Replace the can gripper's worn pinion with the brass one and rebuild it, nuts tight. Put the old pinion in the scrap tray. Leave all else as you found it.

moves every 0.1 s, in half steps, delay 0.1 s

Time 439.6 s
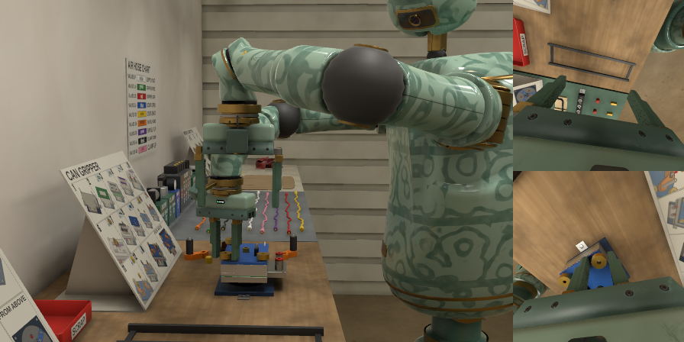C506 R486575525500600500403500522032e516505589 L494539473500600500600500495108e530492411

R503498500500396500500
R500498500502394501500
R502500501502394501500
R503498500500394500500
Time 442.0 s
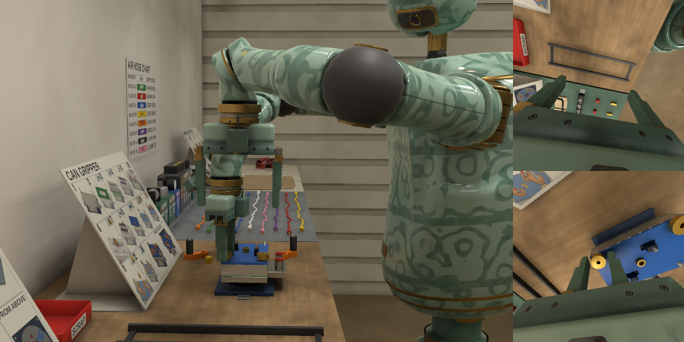C506 R486575525500600500508500600032e516492585 L494539473500600500600500495108e530492412

R501500498500402500500
R503500500500440500500
R502498501502480501500
hold
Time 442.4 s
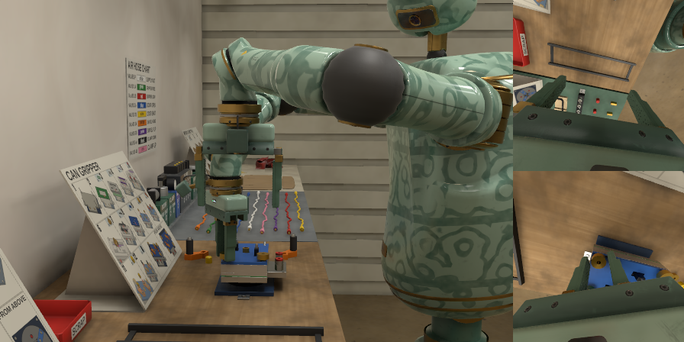C506 R486575525500600500453500588032e516492585 L494539473500600500600500495108e530492412

R500500500500500500468
R500500500
hold
hold
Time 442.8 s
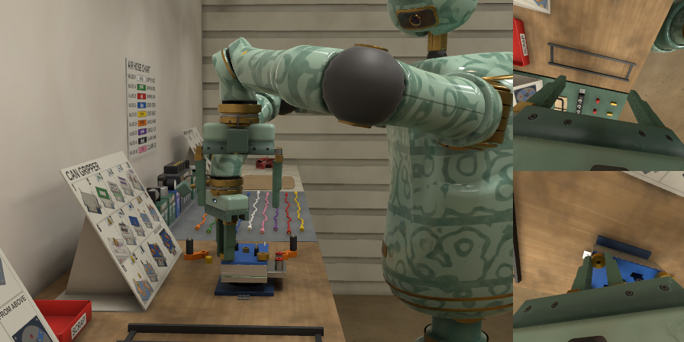C506 R486575525500600500452500588022e516492585 L494539473500600500600500495108e530492412

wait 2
R500500500500546500500
R500500500500592500500
R502500501498606499500
R502498501498606499500
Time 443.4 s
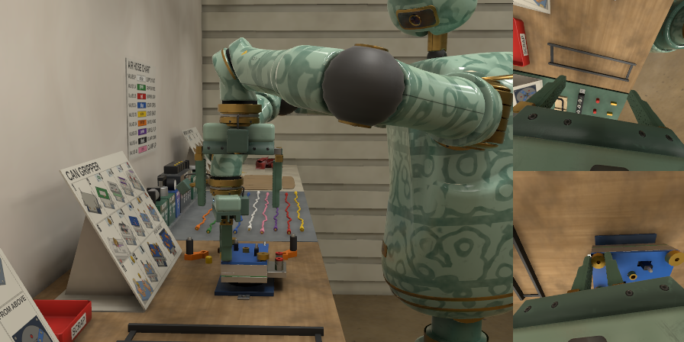C506 R486575525500600500505500600022e516492585 L494539473500600500600500495108e530492412

R502498501498608499500
R502498501498608499500
R502498501498608499500
R502498501498608499500
